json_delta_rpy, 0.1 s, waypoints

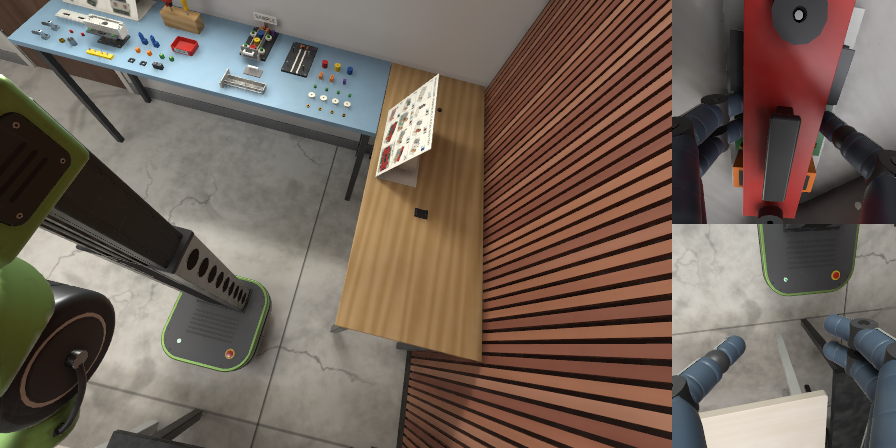R 117 -259 166, -4 16 -99, -3 99 16, 62, tips 0 -40 145, 12 39 146, -12 39 146. L 790 182 457, 1 -1 -100, 73 -68 1, 50, tips 0 34 145, 12 -32 147, -12 -34 147. Base. Camera 24 485 1069, -41 0 -91, -23 97 11

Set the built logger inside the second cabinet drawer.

{"right": {"position": {"x": 0.3, "y": 0.0, "z": 0.0}, "rotation": {"roll": 0.0, "pitch": 0.1, "yaw": -0.5}, "grip": 0.50, "thumb": {"thumb_x": 0.0, "thumb_y": -0.9, "thumb_z": 0.0}, "index": {"index_x": 0.0, "index_y": -0.6, "index_z": 0.2}, "middle": {"middle_x": 0.0, "middle_y": 1.2, "middle_z": -0.1}}, "left": {"position": {"x": -2.0, "y": -0.2, "z": 0.3}, "rotation": {"roll": 0.3, "pitch": 0.2, "yaw": -0.1}, "grip": 0.63, "thumb": {"thumb_x": 0.0, "thumb_y": 13.2, "thumb_z": 1.0}, "index": {"index_x": 0.0, "index_y": -20.3, "index_z": -1.7}, "middle": {"middle_x": 0.0, "middle_y": -12.0, "middle_z": 0.0}}, "base": {"forward": -0.4, "left": 0.1, "turn_left": 0.0}}
